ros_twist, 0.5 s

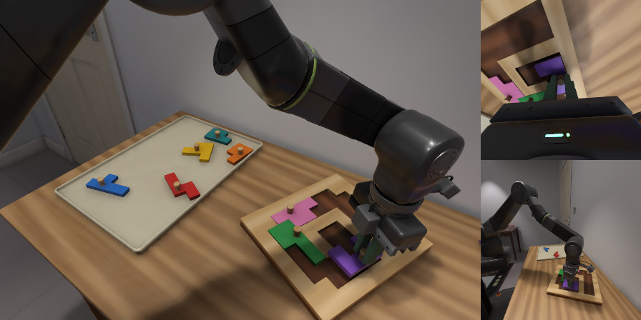R 536 -437 66, -1 7 -100, -73 -68 -4, 14. Base. Camera 151 -397 513, 71 37 -60, 45 -89 -2

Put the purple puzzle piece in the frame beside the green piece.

twist: {linear: {x: 0.000, y: 0.001, z: -0.013}, angular: {x: 0.00, y: 0.00, z: 0.00}}
gripper: {position: 0.000}
cmd_vel: {linear: {x: 0.000, y: 0.000}, angular: {z: 0.000}}
